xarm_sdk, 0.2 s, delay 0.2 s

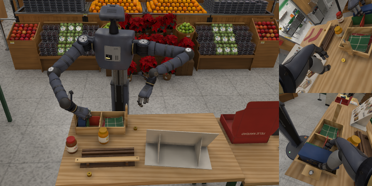R 466 -141 110, -38 -16 -91, -17 98 -10, 52, tips 14 6 124, 23 75 125, 7 71 124, -10 43 56, -22 42 51. L 401 272 228, 0 0 -100, -90 43 0, 26, tips 15 -26 125, 24 -67 126, 6 -67 126, -10 -40 66, -21 -39 60. Base. Camera 1760 414 1231, -82 -10 -56, -14 99 2
right.set_servo_cartesian([465.7, -140.6, 110.4, -173.8, -23.8, -172.9])
right.set_gripper_position(462)
right.move_thumb(13.6, 6.0, 124.4)
right.move_index(23.4, 75.0, 125.3)
right.move_middle(7.1, 71.4, 123.5)
right.move_ring(-10.0, 42.8, 55.6)
right.move_little(-21.8, 41.6, 50.6)
left.set_servo_cartesian([400.9, 272.0, 228.1, 179.9, 0.1, -115.5])
left.set_gripper_position(228)
left.move_thumb(14.8, -26.5, 124.7)
left.move_index(23.6, -67.2, 125.5)
left.move_middle(6.1, -67.1, 125.6)
left.move_ring(-9.8, -40.3, 65.8)
left.move_little(-21.5, -38.9, 59.6)
base.move(0.0, 0.0, 0.0)

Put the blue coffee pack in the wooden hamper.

right.set_servo_cartesian([465.1, -139.9, 108.6, -173.4, -23.9, -173.1])
right.set_gripper_position(563)
right.move_thumb(16.0, 8.2, 124.4)
right.move_index(23.4, 83.1, 125.2)
right.move_middle(5.8, 90.3, 125.3)
right.move_ring(-9.9, 40.3, 62.8)
right.move_little(-21.4, 39.5, 56.7)
left.set_servo_cartesian([401.1, 272.3, 228.1, 179.9, 0.1, -115.5])
left.set_gripper_position(226)
left.move_thumb(14.8, -26.7, 124.7)
left.move_ring(-9.8, -40.2, 65.6)
left.move_little(-21.3, -38.9, 59.7)
